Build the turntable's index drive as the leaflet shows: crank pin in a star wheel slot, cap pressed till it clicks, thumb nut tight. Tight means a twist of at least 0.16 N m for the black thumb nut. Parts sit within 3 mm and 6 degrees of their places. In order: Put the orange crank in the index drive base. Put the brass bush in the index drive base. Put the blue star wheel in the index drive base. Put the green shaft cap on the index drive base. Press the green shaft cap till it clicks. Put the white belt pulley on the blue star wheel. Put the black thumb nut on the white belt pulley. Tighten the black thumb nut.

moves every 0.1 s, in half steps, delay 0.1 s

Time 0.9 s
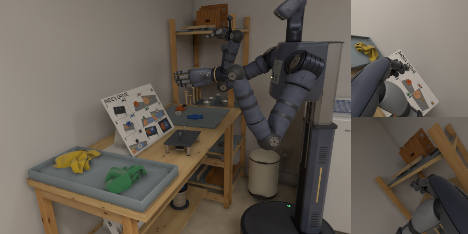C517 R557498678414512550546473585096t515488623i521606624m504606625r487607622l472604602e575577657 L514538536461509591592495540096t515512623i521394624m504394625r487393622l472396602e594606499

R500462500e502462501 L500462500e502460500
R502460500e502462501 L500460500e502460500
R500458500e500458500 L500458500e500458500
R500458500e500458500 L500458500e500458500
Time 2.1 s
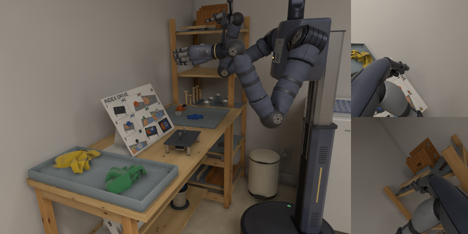C517 R557477678414512550546473585096t515488623i521606624m504606625r487607622l472604602e576555657 L515517536461509591592495540096t515512623i521394624m504394625r487393622l472396602e595583500

R498498500
hold
B502500503
B510500515
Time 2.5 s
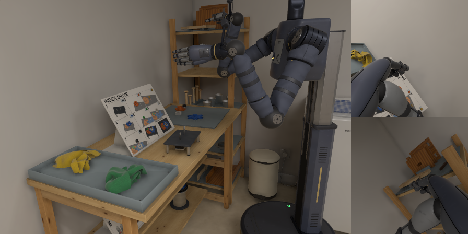C517 R557477678414512550546473585096t515488623i521606624m504606625r487607622l472604602e576554657 L514517536460509591591495540096t515512623i521394624m504394625r487393622l472396602e595583500

B522501533
R487502495 L491504496 B532501549
B538502557
L491504493 B540502559
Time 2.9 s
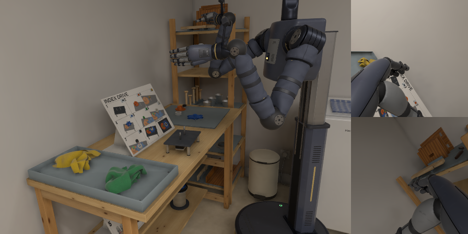C517 R536477667409512540536473589096t515488623i521606624m504606625r487607622l472604602e560554650 L509516521451509586587495550096t515512623i521394624m504394625r487393622l472396602e593583495

B536502553
B527501540
B515501522
R514498508
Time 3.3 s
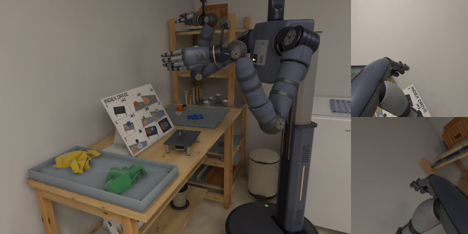C517 R507477647404512527523473593096t515488623i521606624m504606625r487607622l472604602e534555634 L503517499439509578578495562096t515512623i521394624m504394625r487393622l472396602e591583486

R512498510 L506496508
hold
L500500502
hold
